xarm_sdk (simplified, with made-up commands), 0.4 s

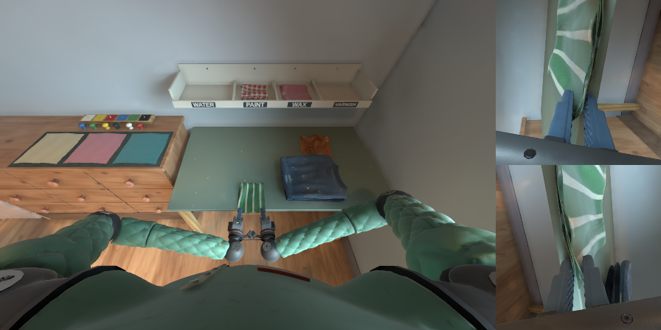R 479 -77 767, 95 10 -28, 28 9 96, 12. L 478 42 769, 96 -10 -28, -27 9 -96, 13. Base. Head 0 52. Camera 135 0 1621, 61 0 -79, 0 -100 0
right.set_servo_cartesian([479.2, -77.5, 767.4, 106.6, 3.5, 97.1])
right.set_gripper_position(95)
left.set_servo_cartesian([478.1, 42.0, 768.7, -106.2, 3.4, -97.0])
left.set_gripper_position(103)
base.move(0.0, 0.0, 0.0)
head.move(0.0, 51.9)

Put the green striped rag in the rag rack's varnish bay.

right.set_servo_cartesian([480.1, -77.6, 770.4, 106.1, 3.5, 97.1])
right.set_gripper_position(17)
left.set_servo_cartesian([477.5, 42.9, 769.4, -106.2, 3.4, -97.0])
left.set_gripper_position(19)
